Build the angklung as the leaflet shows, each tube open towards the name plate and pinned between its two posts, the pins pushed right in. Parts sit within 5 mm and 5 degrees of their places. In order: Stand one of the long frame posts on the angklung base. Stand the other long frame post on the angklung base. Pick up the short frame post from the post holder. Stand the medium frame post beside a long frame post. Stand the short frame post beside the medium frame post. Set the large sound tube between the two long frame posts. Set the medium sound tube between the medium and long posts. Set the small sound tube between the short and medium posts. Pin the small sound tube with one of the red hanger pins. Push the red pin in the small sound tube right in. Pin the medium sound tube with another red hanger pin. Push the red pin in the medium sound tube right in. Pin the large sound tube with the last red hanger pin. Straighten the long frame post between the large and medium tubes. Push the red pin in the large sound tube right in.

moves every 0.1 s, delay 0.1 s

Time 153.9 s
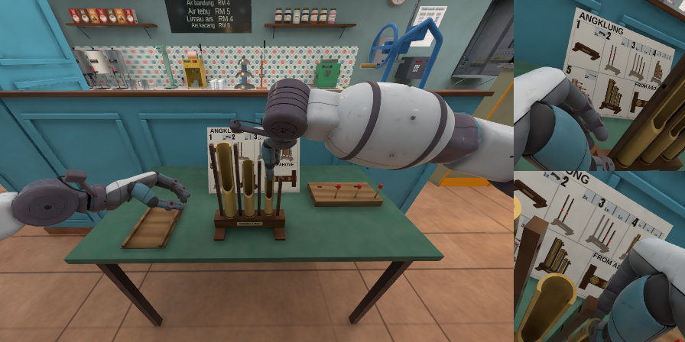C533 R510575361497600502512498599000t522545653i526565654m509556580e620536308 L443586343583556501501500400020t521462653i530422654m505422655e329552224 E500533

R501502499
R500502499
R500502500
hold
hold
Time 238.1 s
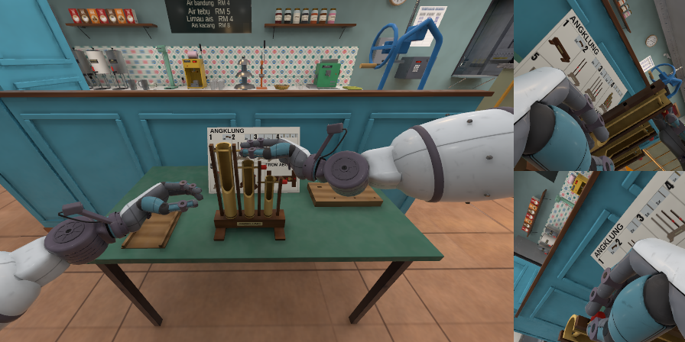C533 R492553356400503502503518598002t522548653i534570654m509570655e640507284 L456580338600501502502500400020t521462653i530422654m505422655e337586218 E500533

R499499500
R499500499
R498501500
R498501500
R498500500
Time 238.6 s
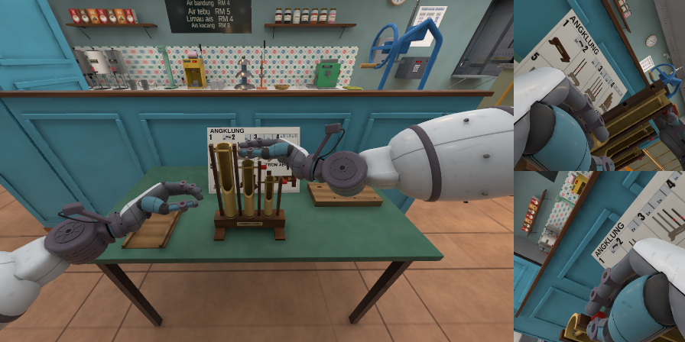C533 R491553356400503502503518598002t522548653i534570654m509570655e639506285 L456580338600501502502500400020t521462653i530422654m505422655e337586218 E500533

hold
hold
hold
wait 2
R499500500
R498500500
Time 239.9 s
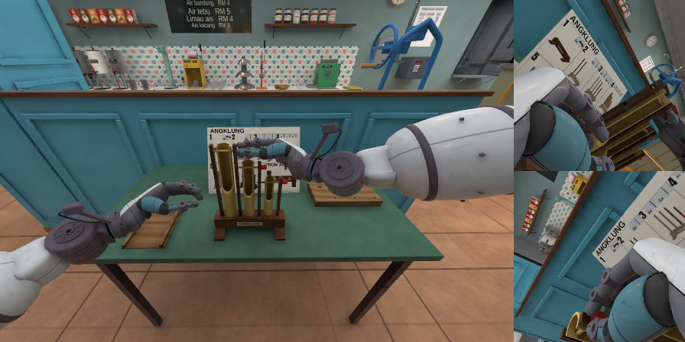C533 R490553356400503502503518598002t522548653i534570654m509570655e638506286 L456580338600501502502500400020t521462653i530422654m505422655e337586217 E500533

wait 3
Rt501509497
Rt500504498i499498499m500499498
Rt500496500i499503500m500504500
Rt500492500i500506500m500506500
Rm500506500
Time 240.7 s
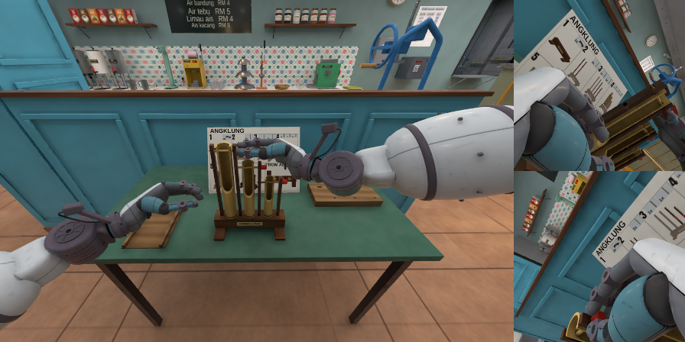C533 R490553356400503502503518598006t522546653i534572654m509572654e638506286 L456580338600501502502500400020t521462653i530422654m505422655e337586217 E500533

Rt500494500i500504500m500504500
Rt500498500i500501500m500501500
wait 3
R501499500
R502499500
R505500500
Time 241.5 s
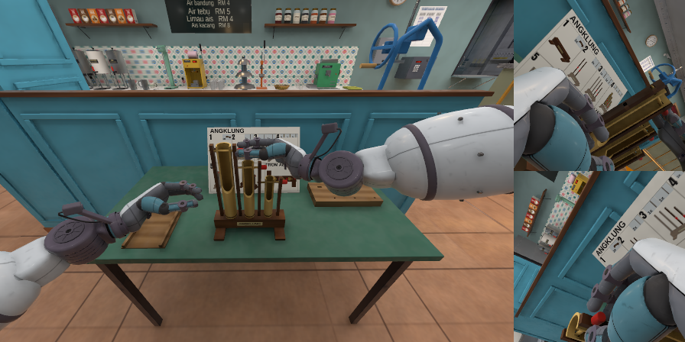C533 R490553356400503502503518598017t522539653i534576654m509576654e638506286 L456580338600501502502500400020t521462653i530422654m505422655e337586217 E500533

R508501500
R509501500
R508500500
R506500499
R504501499
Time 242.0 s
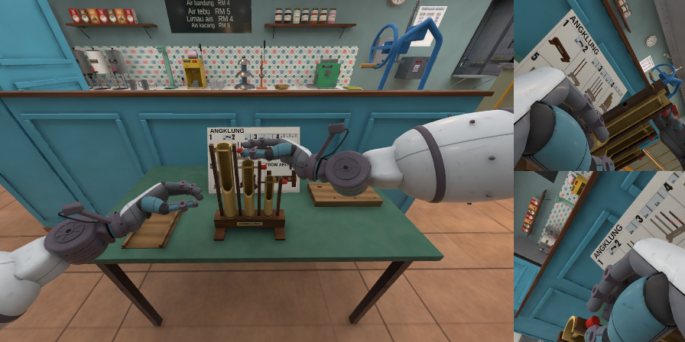C533 R494553356400503503503518598017t522539653i534576654m509576654e641507283 L455580338600501502502500400020t521462653i530422654m505422655e337586217 E500533

R503501500
R502500500
hold
hold
R500500500
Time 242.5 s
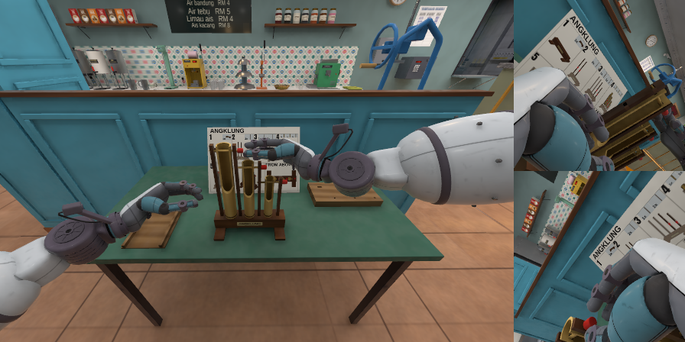C533 R495553356400503502503518598017t522539653i534576654m509576654e642508282 L456580338600501502502500400020t521462653i530422654m505422655e337586217 E500533

hold
Rt500498500i500503500m500503500
R500500500501500500500t500495500i500505500m500505500
R499500500502499500500
R498500501503499501500
R497500502504498502500
R495501503505498502500
R495501503505498502500
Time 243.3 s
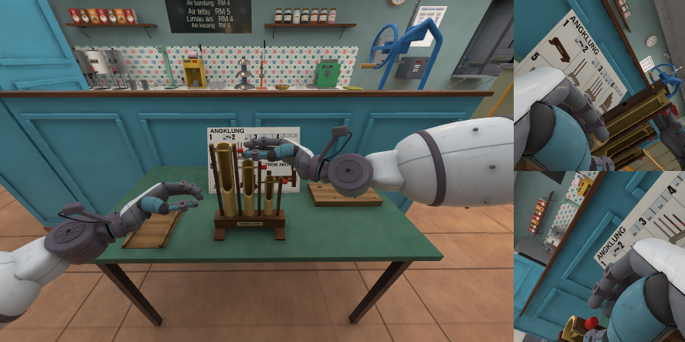C533 R494553356400502501501513599026t521535653i534581654m509581654e643512283 L456580338600501502502500400020t521462653i530422654m505422655e337586218 E500533

R494500501
R494501500502499501500
R493499500
R494501500
R495500500
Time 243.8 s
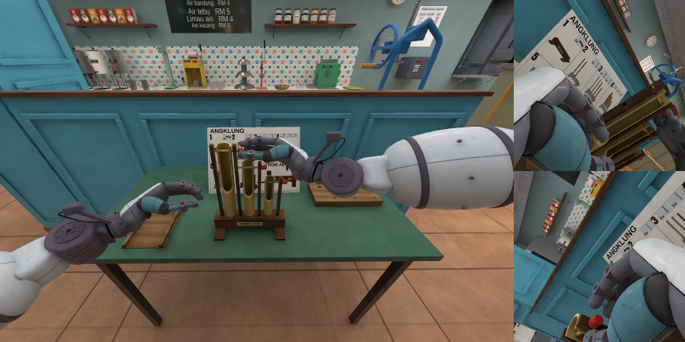C533 R491553357400500498498508600026t521535653i534581654m509581654e641517286 L456579338600501502502500400020t521462653i530422654m505422655e337586218 E500533

R495500499
R494500499
R494500500
R495500501
R495500501e493495505
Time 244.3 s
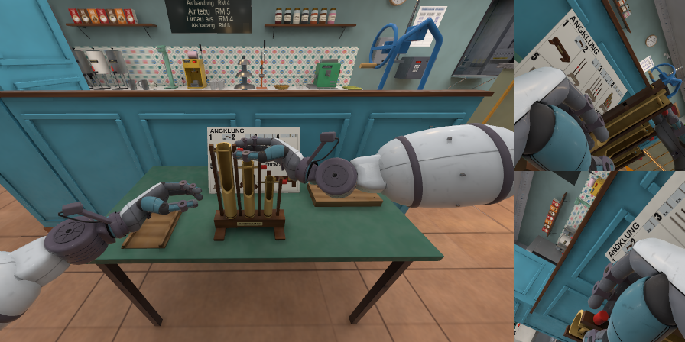C533 R488553357400500498498508600026t521535653i534581654m509581654e639516289 L456580338600501502502500400020t521462653i530422654m505422655e337586218 E500533

R496500501
hold
R499500500
hold
hold
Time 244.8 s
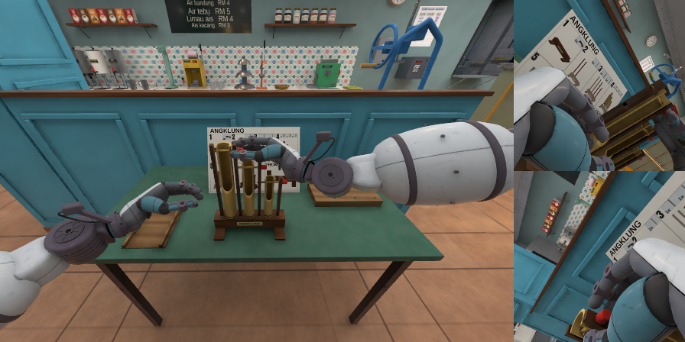C533 R486553357400500498498508600026t521535653i534581654m509581654e637514290 L456579338600501502502500400020t521462653i530422654m505422655e337586217 E500533

hold
Rt500504500i500497500m500496500
Ri500496500
Rt500504500i500496500m500495500
Rt500504500i500496500m500495500
Ri500496500m500495500
Rt500503500i500496500m500495500
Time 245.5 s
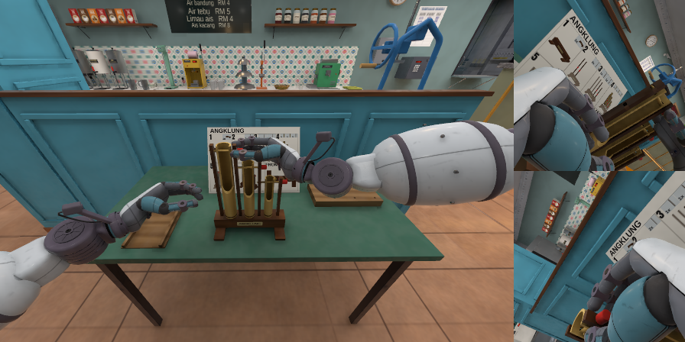C533 R486553357400500498498508600017t522539653i534577654m509576654e637514290 L456579338600501502502500400020t521462653i530422654m505422655e337586217 E500533

Rt500500501i500495500m499500500
Rt500499500i500495500m500501500
Rt500499500i500495500
Rt500502500i500499500m500499500
Rt500507499m500498499
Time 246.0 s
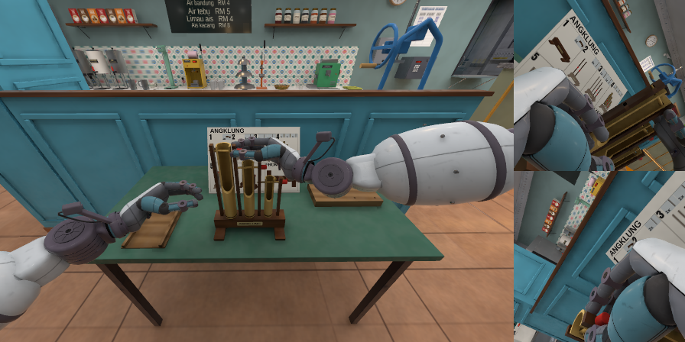C533 R486553357400500498498508600014t521539653i534570655m509574655e637514290 L456579338600501502502500400020t521462653i530422654m505422655e337586217 E500533

Rt501509498i499499499m500497499
hold
Ri499496499m500496499
hold
hold
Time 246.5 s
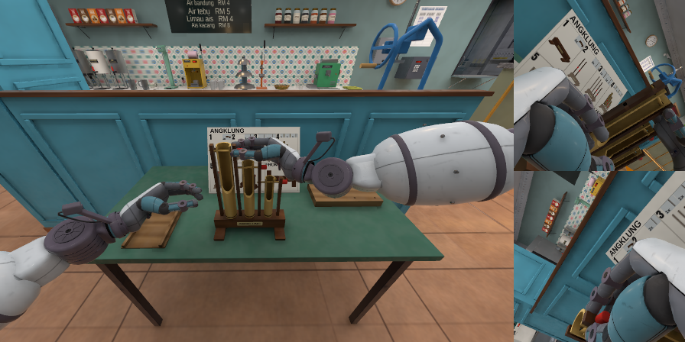C533 R486553357400500498498508600011t522542653i534571655m509574655e637514290 L456579338600501502502500400020t521462653i530422654m505422655e337586217 E500533

hold
hold
R501500500
hold
R501500499
R501500500
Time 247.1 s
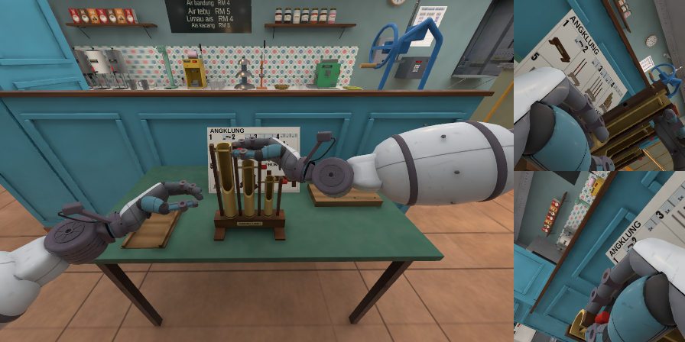C533 R486553357400500498498508600011t522541653i534571655m509573655e637514290 L456579338600501502502500400020t521462653i530422654m505422655e337586217 E500533

hold
R501500500
R501500500
R500500501
hold
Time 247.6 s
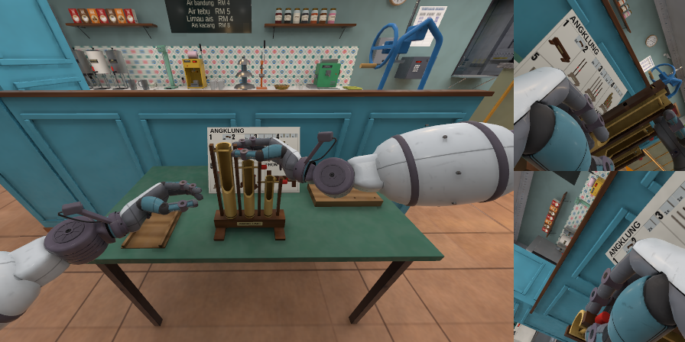C533 R487553357400500498498508600011t522541653i534571655m509573655e638515289 L456579338600501502502500400020t521462653i530422654m505422655e337586218 E500533

R499500501
R500500501
hold
hold
hold
Rt500503499i500498499m500498499
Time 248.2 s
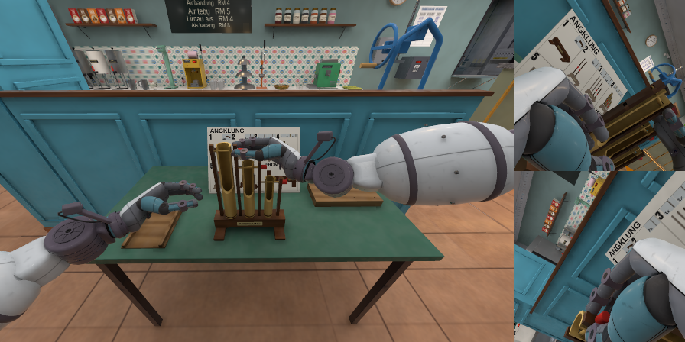C533 R487553357400500498498508600011t522541653i534571655m509573655e638515290 L456579338600501502502500400020t521462653i530422654m505422655e337586217 E500533

Rt500499500i500499500m500499500
Ri500501500m500501500
hold
Rt500499500i500502500m500502500
Ri500502500m500502500
Rt500495500i500505500m500505500
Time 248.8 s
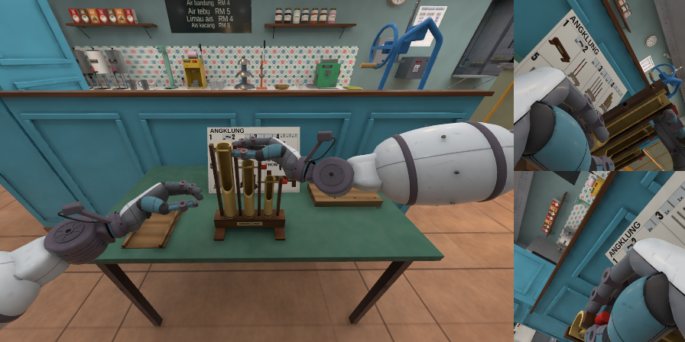C533 R487553357400500498498508600014t521539653i534572655m509575655e638515290 L456579338600501502502500400020t521462653i530422654m505422655e337586217 E500533

Rt500497500i500506500
Rt500499500
hold
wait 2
R501500500
R502500500
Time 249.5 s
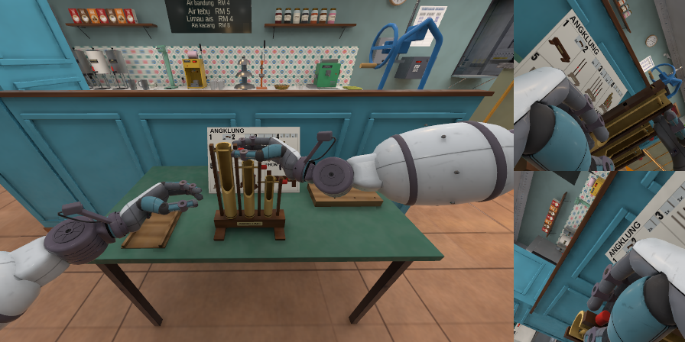C533 R487553357400500498498508600022t521537653i534579655m509579655e638515290 L456579338600501502502500400020t521462653i530422654m505422655e337586217 E500533

R504500500
R505500499
R506499498
R507499498
R506500498
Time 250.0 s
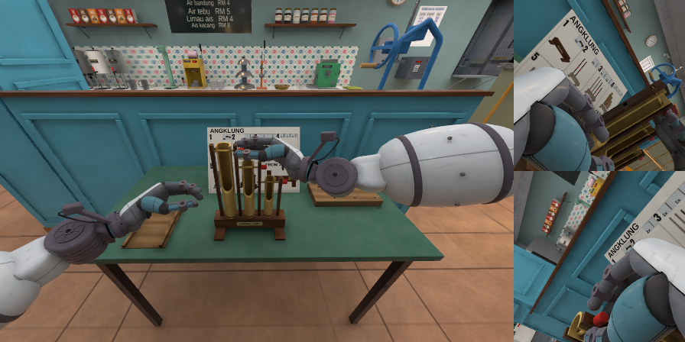C533 R489553357400500498498508600022t521537653i534579655m509579655e640516288 L456579338600501502502500400020t521462653i530422654m505422655e337586217 E500533

R505500498
R504500498
hold
hold
R500501500
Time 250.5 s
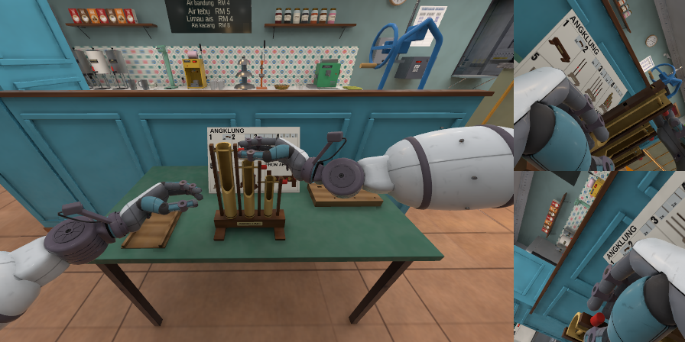C533 R491553356400500498498508600022t521537653i534579655m509579655e642517285 L456579338600501502502500400020t521462653i530422654m505422655e337586218 E500533

hold
hold
Rt500503500i500497500m500497500
Rt500506500i500494500m500494500
Rt500506500i500494500
Rt500506500i500493500m500494500
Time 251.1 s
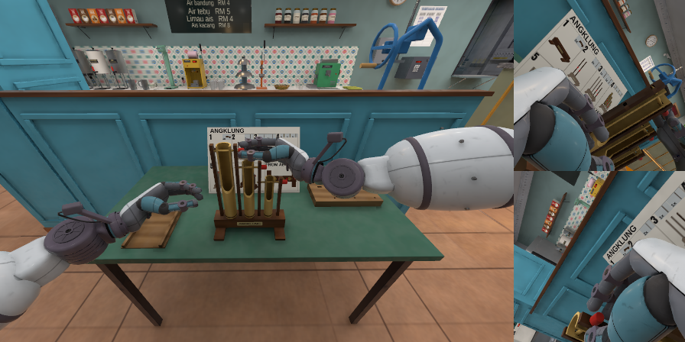C533 R491553356400500498498508600017t521539653i534576655m509577655e642517285 L456579338600501502502500400020t521462653i530422654m505422655e337586218 E500533

Rt500505500i500493500m500494500
Rt500505500i500493500m500494500
Rt500500499i499498499m500494499
Rt500504499i499497499m499498499
Rt501508497i499496498m499498498
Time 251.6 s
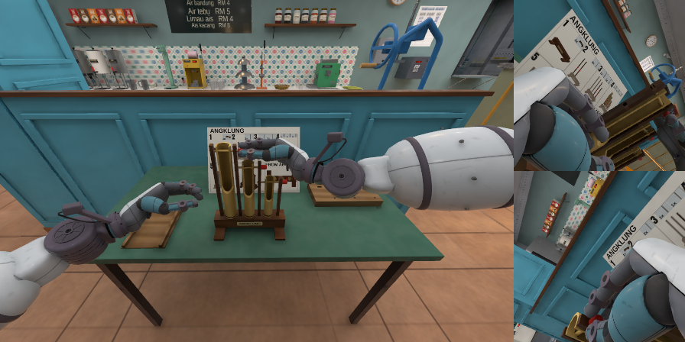C533 R491553356400500498498508600005t521544654i534568656m510569656e642517285 L456579338600501502502500400020t521462653i530422654m505422655e337586217 E500533

hold
Rt500506498i499497499
hold
hold
hold
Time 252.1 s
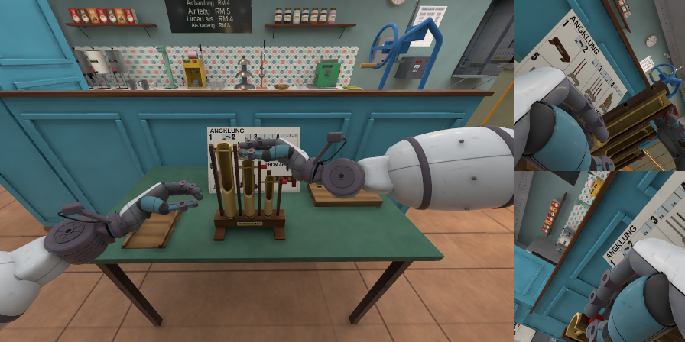C533 R491553356400500498498508600003t521545653i534568655m509569655e642517285 L456579338600501502502500400020t521462653i530422654m505422655e337586217 E500533

R499500500
R498500500
R498500500
R498500500i499496499
hold
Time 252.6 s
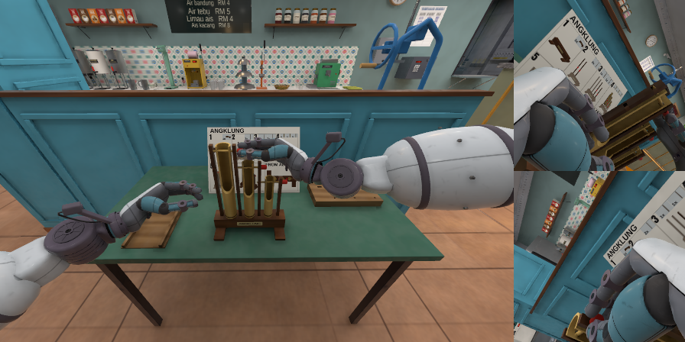C533 R491553356400500498498508600003t521545653i534568655m509569655e641517286 L456579338600501502502500400020t521462653i530422654m505422655e337586217 E500533

R499500500
R499500501t500506499
R498500501
R499501500
hold
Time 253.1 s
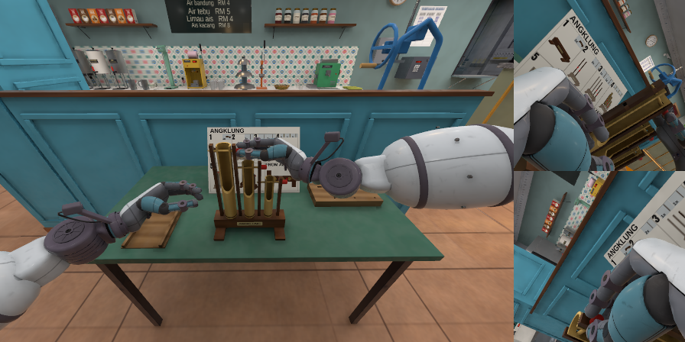C533 R490553356400500498498508600003t521545653i534568655m509569655e641516287 L456579338600501502502500400020t521462653i530422654m505422655e337586218 E500533

R499500499
R500500500t500505498
hold
hold
hold
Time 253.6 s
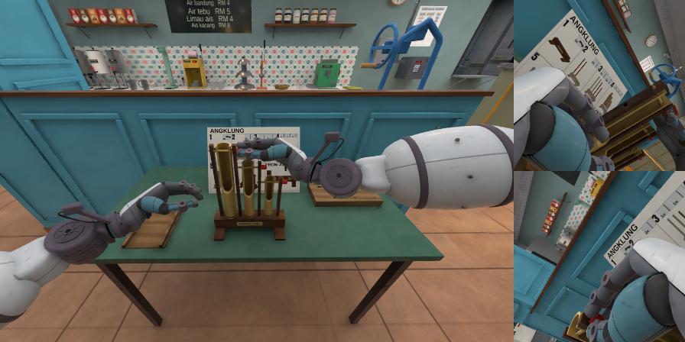C533 R490553356400500498498508600003t521545653i534568655m509569655e641516286 L456579338600501502502500400020t521462653i530422654m505422655e337586218 E500533

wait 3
R501500500
hold
R502500500
R502500500
R502500500
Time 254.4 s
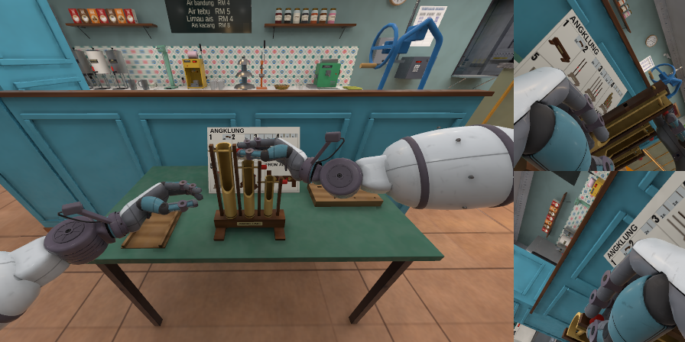C533 R491553356400500498498508600003t521545653i534568655m509569655e641517286 L456579338600501502502500400020t521462653i530422654m505422655e337586217 E500533

hold
R501500500
Rt500506498i499496498
hold
hold
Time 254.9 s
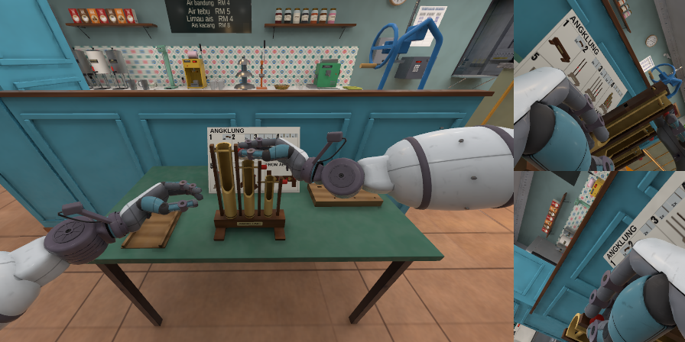C533 R491553356400500498498508600003t521545653i534568655m509569655e642517286 L456579338600501502502500400020t521462653i530422654m505422655e337586217 E500533

hold
R500500501
Rm500497499
R500500501t500507499
hold
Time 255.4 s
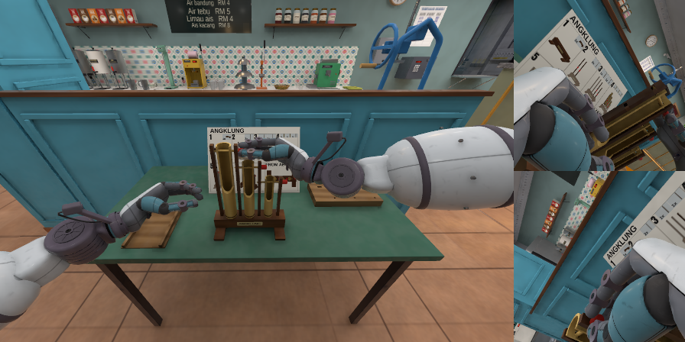C533 R491553356400500498498508600003t521545653i534568655m509569654e642517286 L456579338600501502502500400020t521462653i530422654m505422655e337586217 E500533

hold
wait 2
Rt500503499i500498499m500498499
Rt500499500i500499500m500499500
Ri500501500m500501500
hold
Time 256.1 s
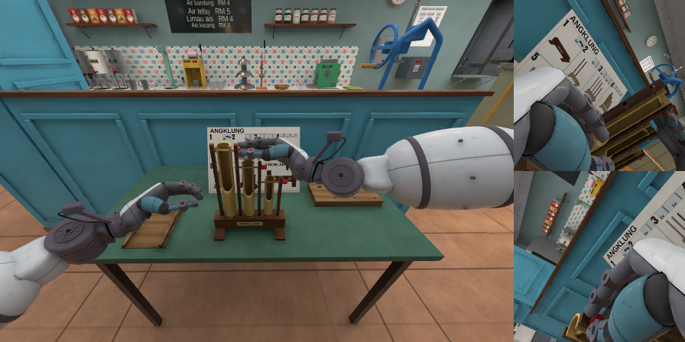C533 R491553356400500498498508600004t521545654i534568655m509569655e642517286 L456579338600501502502500400020t521462653i530422654m505422655e337586217 E500533

Rt500499500i500502500m500502500
Rm500502500
Rt500495500i500506500m500506500
Rt501493500i499509500m500509500
Rt501495500m500506500
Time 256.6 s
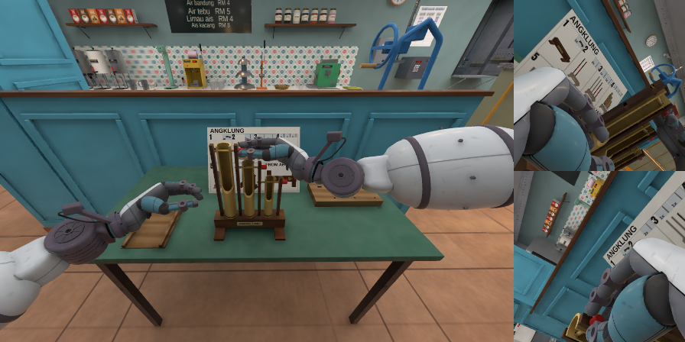C533 R491553356400500498498508600012t520541654i534573655m509574655e642517286 L456579338600501502502500400020t521462653i530422654m505422655e337586217 E500533

Ri500504500
hold
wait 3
R501500500
R503500500
R505499500
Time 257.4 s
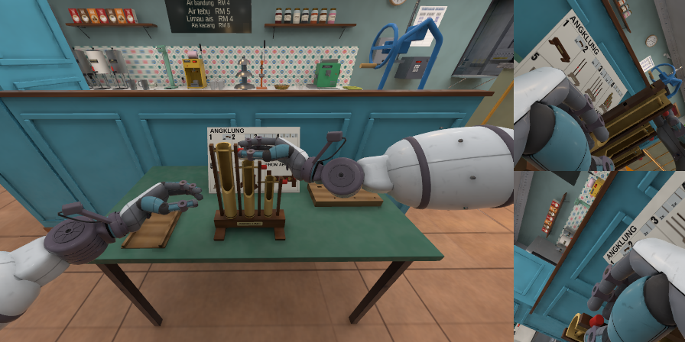C533 R491553356400500498498508600021t521538654i534578655m509579655e642517286 L456579338600501502502500400020t521462653i530422654m505422655e337586217 E500533

R506499500
R506499500
R506499500
R506499500
R504499500
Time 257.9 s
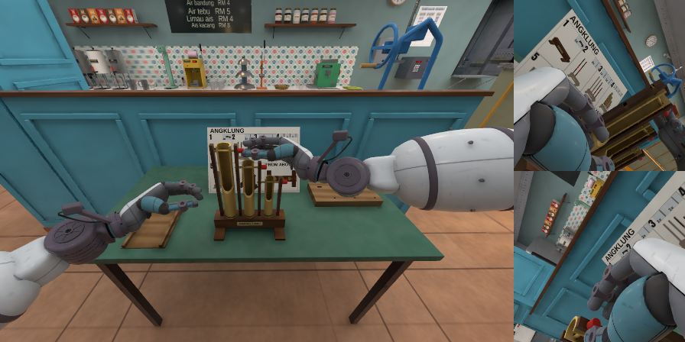C533 R495552357400500498498508600021t521538654i534578655m509579655e644518283 L456579338600501502502500400020t521462653i530422654m505422655e337586217 E500533

R502499500
hold
R500500500
hold
Lt500502500i500498500m500498500
R503499500t500496500i500504500m500503500 L499500500t500506500i500494500m500494500
R506498500t500493500i500507500m500507500 L498500499t500509500i500491500m500491500
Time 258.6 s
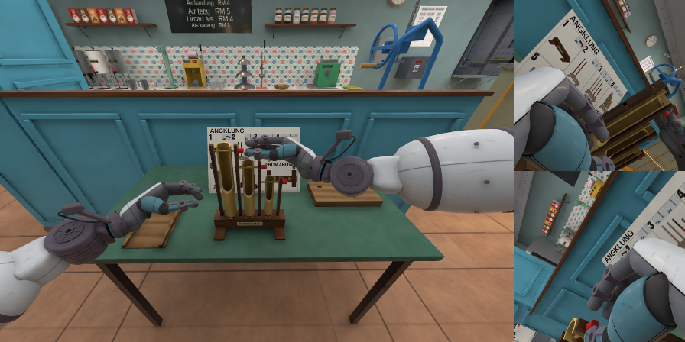C533 R496552357400500498498508600021t521538654i534578655m509579655e645519282 L456579338600501502502500400021t521463653i530421654m505421655e337586217 E500533

R511497500t500490500i500510500m500510500 L496499498t500511500i500489500m500489500e502505495
R516496500t500489500i500511500m500511500 L495498498t500511500i500489500m500489500e502507493
R520494500t500488500i500511500m500511500 L493499498t500511500i500489500m500489500
R524492501t500488500i500511500m500511500 L490499499t500512500i500489500m500489500
R526492499t500488500i500511500m500511500 L489499499t500512500i500489500m500489500
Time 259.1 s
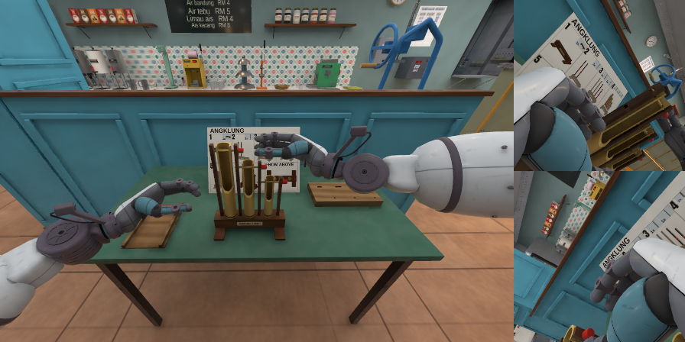C533 R504549357400500498498508600050t521523654i534594655m509594655e651522276 L452579337600501502502500400053t521479653i530405654m505405655e337588215 E500533

R526495497t500488500i500511500m500511500 L489498498t501512500i500489500m500489500
R526497496t500488500i500511500m500511500 L488498498t501512500i500489500m501489500
R526498495t500488500i500511500m500512500 L488499498t500512500i500489500m501488500
R523499495t500489500i500511500m500512500 L490499498t500512500i500489500m500488500e503508491
R520499496t500489499i500511499m500512499e511526479 L491499499t500511500i500490500m500488500e504509492
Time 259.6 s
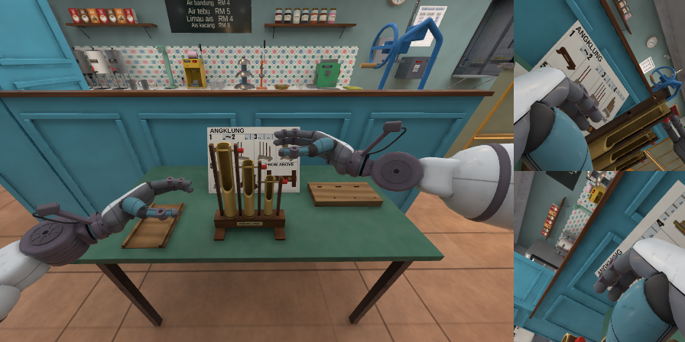C533 R518547355400500499499508600086t521505654i534611655m509611655e660532262 L446578336600501502502500400089t521497653i530387654m506387655e337588210 E500533

R516499497t500489499i500511499m500511499e508528483 L492500500t500510500i500490501m500489500e503506494
R509500498t500489499i500510500m500511500e505529488 L494499500t500510499i500492501m500489500e502504497
R505501498t501490498i500510499m500510500e502529493 L497500499t500508499i500495500m500492500e501502498
R504499499t501494499e502527493 L498500500i500496499
R507499500e502524492 L498500500i500496499
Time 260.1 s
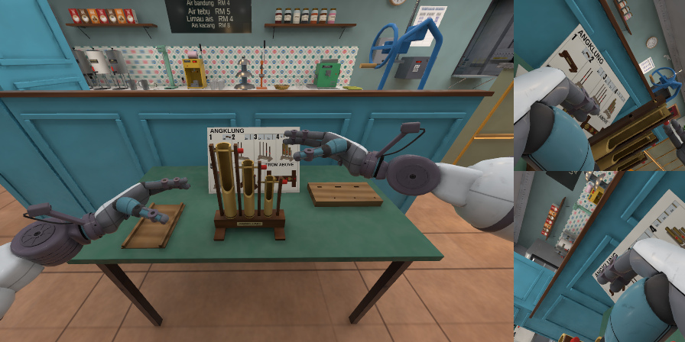C533 R524547354400500498498508600119t521489652i534628654m509628655e664545254 L443578336600501502502500400119t521513652i530374655m506371655e339591207 E500533

R507501499e501517493 L498499499
R505499499e501510495 L498499499
R504499498e501509495
R504500499e501508495 L498500500
R505500499 L498499500
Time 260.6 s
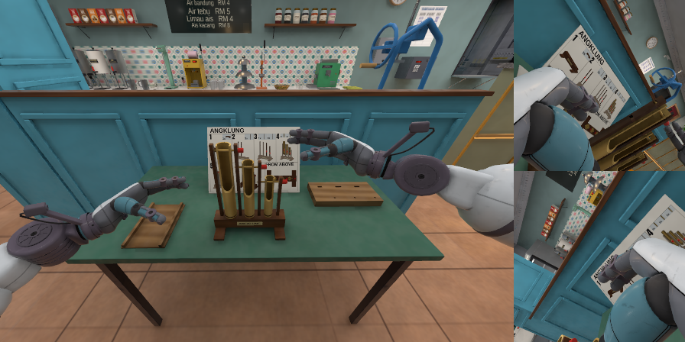C533 R528547353400500498498508600119t522486652i534629653m509630654e665554250 L442577335600501502502500400119t521514652i530370654m506370655e339591206 E500533

R505500499 L498500499
R507500499 L497500499
R514500497 L495499499
R521500496 L492499499
R526500495 L491499498
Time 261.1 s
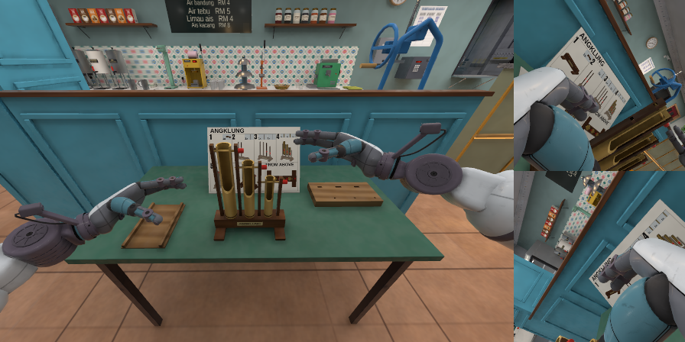C533 R533547352400500498498508600119t522486652i534629653m509630654e666558246 L440577335600501502502500400119t521514652i530370654m506370655e339591205 E500533

R528499496 L490499498
R526499497 L491500498
R522500498 L492500499
R516501499 L495499499
R510500500 L497499500
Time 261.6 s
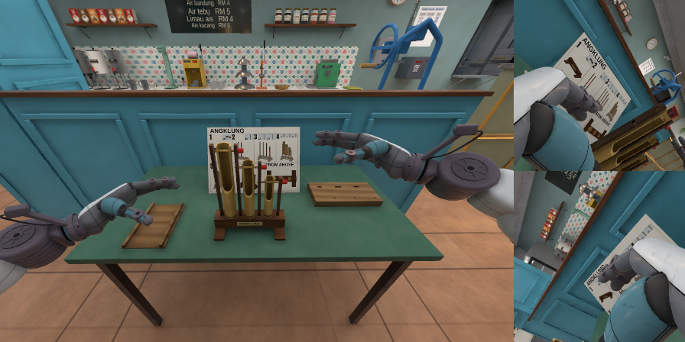C533 R547547351400500499499508600119t522486652i534630653m509630654e669562233 L435577334600501502502500400119t521514652i530370654m506370655e339592201 E500533

R504500500
R501500500 L499500500
hold
hold
hold
